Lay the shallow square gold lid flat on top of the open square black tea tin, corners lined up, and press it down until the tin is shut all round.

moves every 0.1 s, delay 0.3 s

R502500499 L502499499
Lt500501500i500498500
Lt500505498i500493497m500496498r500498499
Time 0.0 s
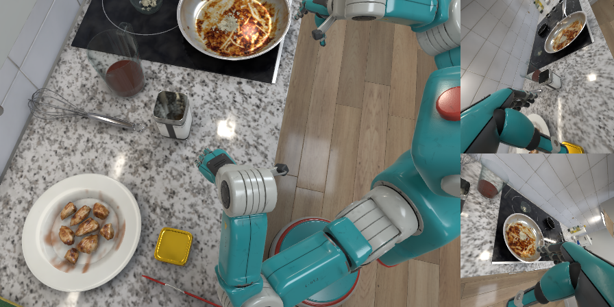C568 R537646372500600500446500584063t510492581i514569582m503570583r492570580l481569568e596633361 L495651300500600500554500416063t510508581i514431582m503430583r492430580l481431568e506654249

Lt500511494i500488493m500490494r500493496l500496498
L502500500t499514491i500482488m500487492r500487492l499492494
Lt500512491i500488492m500488492r500486491l498488489
Lt500508493i500491492m500490493l498488488
Li500495494r500493495
hold
Li500497496r500498498
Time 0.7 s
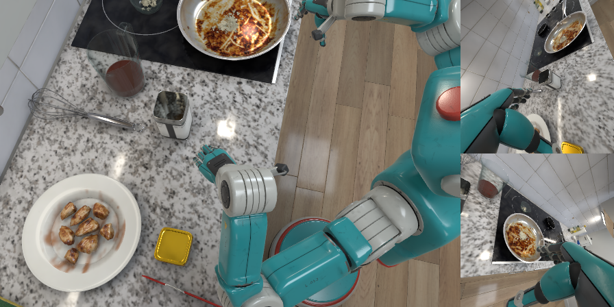C568 R537646372500600500446500584063t510492581i514569582m503570583r492570580l481569568e595633361 L495651300500600500554500416063t510522572i514416574m503417574r492416572l480423561e506654250

hold
L498504497500498500500
L492511492500494500500
L484522487500489500500
L478531482500485501500
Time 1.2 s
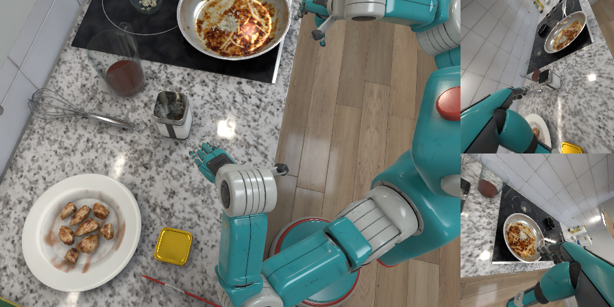C568 R537646372500600500446500584063t510492581i514569582m503570583r492570580l481569568e595633361 L494651300500600500554500416063t510525570i514413572m503412571r492412568l480417555e506655249

L475537479500482501500e511535494
L474539479500481500500e515528489
R503499500 L474539479500481500500e517523487
L475539480500481501500e517521490
L476541481500481501500
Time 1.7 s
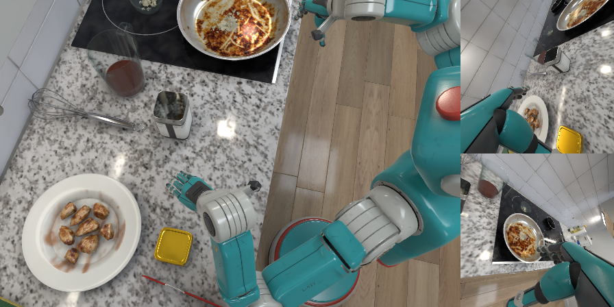C568 R537646372500600500446500584063t510492581i514569582m503570583r492570580l481569568e595633361 L484666292500600500573500431063t510525570i514412571m503412571r492412568l480417555e509669248

L478543482499482500500
L481542485499483500500
L485539488500484501500
L491533492500487501500
R502500499 L496526495500490501500
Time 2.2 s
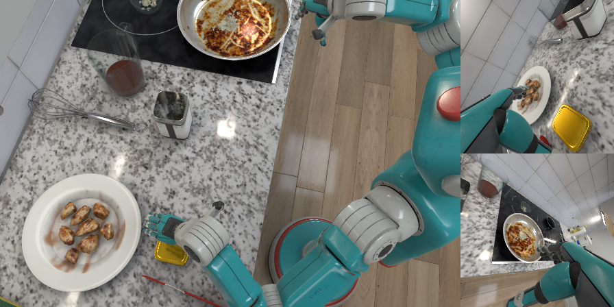C568 R537646372500600500446500584063t510492581i514569582m503570583r492570580l481569568e596633361 L469690281501600500593499463063t510525570i514412571m503412571r492412568l480417555e519682243

L499516498500494500500
hold
L502500500
hold
hold
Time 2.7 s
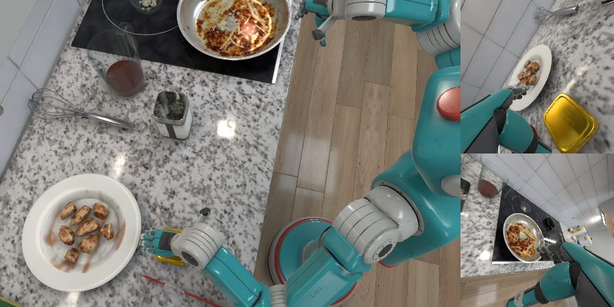C568 R537646372500600500446500584063t510492581i514569582m503570583r492570580l481569568e596633361 L466702279500600500597500477063t510525570i514411570m503412571r492412568l480417555e522686243

Li500500499
Li500500499
L503498499i500499499
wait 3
Li500499498
hold
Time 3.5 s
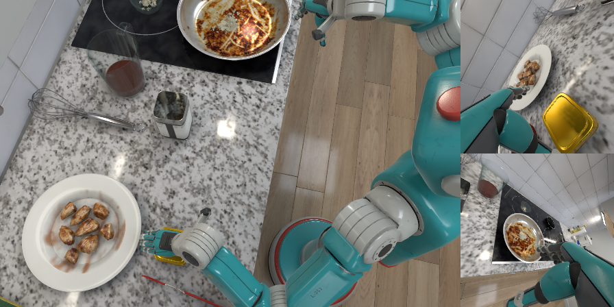C568 R537646372500600500446500584063t510492581i514569582m503570583r492570580l481569568e596633361 L466702279500600500597500477063t510525570i513412571m503412571r492412568l480417555e523686243

hold
hold
Li501499498
Li501499498
Li500499498
Li500498498
Li500498497
Li500498497
Li500498497
hold
hold
hold
hold
Li500498498
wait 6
L501504499
L501511500
L502517500
L502520499
L501521499
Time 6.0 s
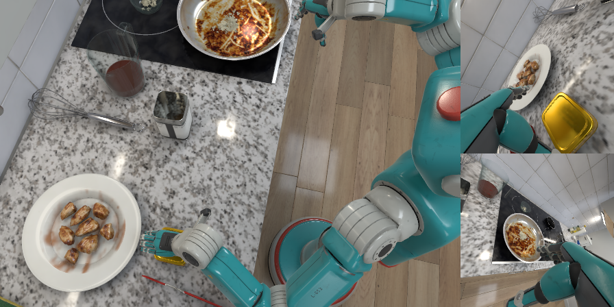C568 R537646372500600500446500584063t510492581i514569582m503570583r492570580l481569568e596633361 L466704279500600500597500477063t510525570i514412571m503412571r492412568l480417555e523687243

L501521500
L502517500
L502512500e501502500
L501509499
L501506499500499500500
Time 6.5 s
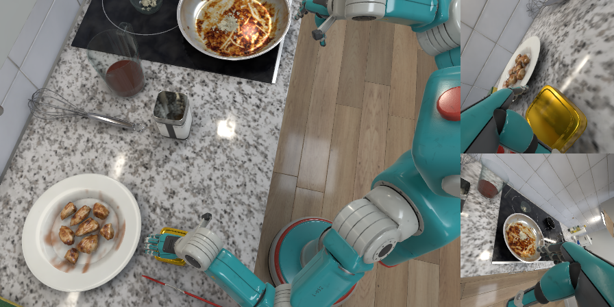C568 R537646372500600500446500584063t510492581i514569582m503570583r492570580l481569568e596633361 L466715279500600500597500477063t510525570i514411570m503412571r492412568l480417555e527690244

hold
hold
hold
hold
hold
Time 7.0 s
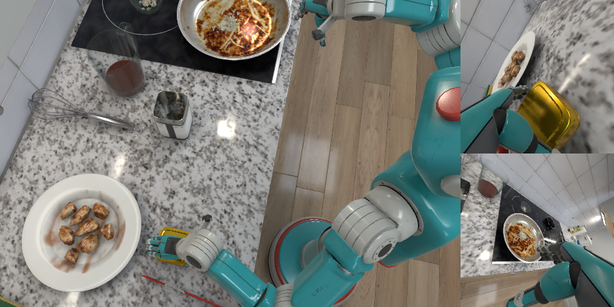C568 R537646372500600500446500584063t510492581i514569582m503570583r492570580l481569568e595633361 L466718279500600500598500478063t510525570i514411570m503412571r492412568l480417555e527691244

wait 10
Lt501499502i502502502m500503504r498503503l495500499
Lt500492507i501507505r499503504
Lt500486510i501508506m500507504r499508505
Lt498489507i500508505m500509503r500508505l498499498
Lt498484507i500508505m500509504r500508504
Lt496476506i500508505m500507503r500509504
Lt496476506i501509505m500507503r500509503
Lt496476504m499508502r501509503
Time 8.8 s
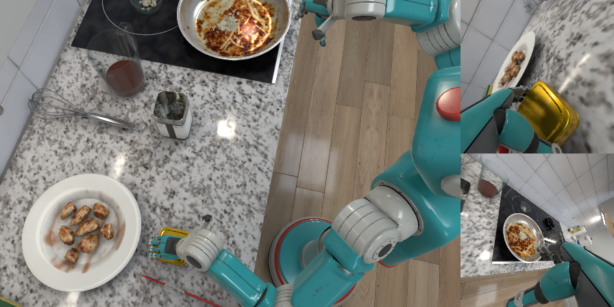C568 R537646372500600500446500584063t510492581i514569582m503570583r492570580l481569568e595633361 L466718279500600500598500478063t509516578i515418575m503420576r490420574l475418556e527691244

Lt500477505
Lt503477505i500507504
Lm500507502
hold
hold
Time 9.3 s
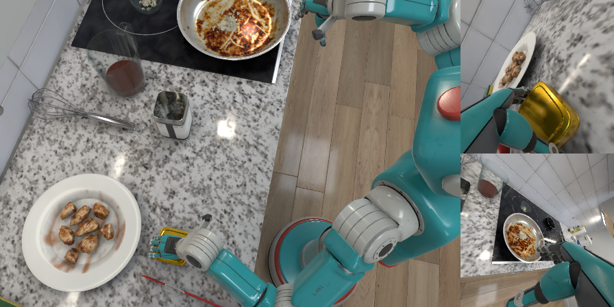C568 R537646372500600500446500584063t510492581i514569582m503570583r492570580l481569568e595633361 L466718279500600500598500478063t507512579i515419577m502422577r490422575l475418555e527691244

L502500500
L502498500
L501492500
L501485501
L502478504
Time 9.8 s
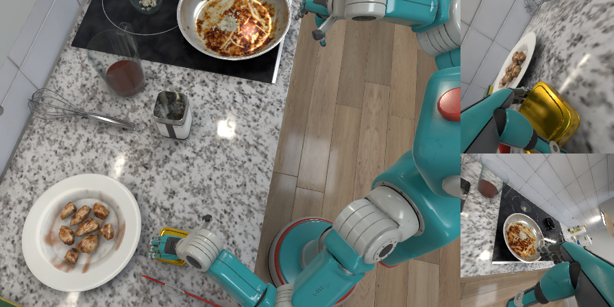C568 R537646372500600500446500584063t510492581i514569582m503570583r492570580l481569568e595633361 L466717279500600500598500478063t510511580i515418576m502421578r490422575l475417555e527691244

L502471508
L501465516
L500462524
L499462532500499500500
L499464536
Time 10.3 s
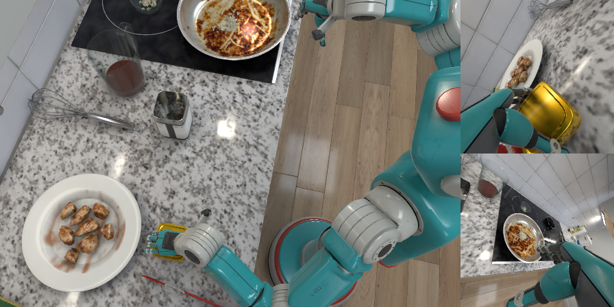C568 R537646372500600500446500584063t510492581i514569582m503570583r492570580l481569568e596633361 L466707282500600500598500478063t511510580i515419576m502421578r490422575l475417555e521687245

L500471534e473465514
L501478530
L501481528501499501500
L500484524e486477518
L499488520501499500500e490498525
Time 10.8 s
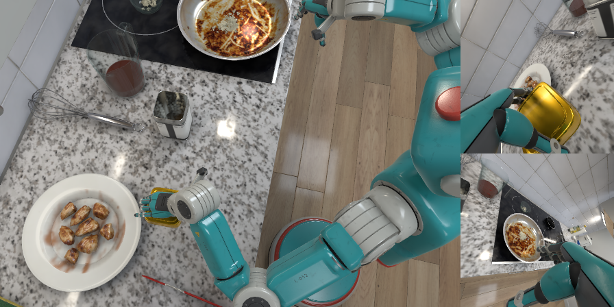C568 R537646372500600500446500584063t510492581i514569582m503570583r492570580l481569568e596633361 L465691298500600500598500479063t511510580i515419576m502421578r490422575l475417555e509675251

L500490521
L501489523500500500500
L501487531
L500485542
L499485550501499501500
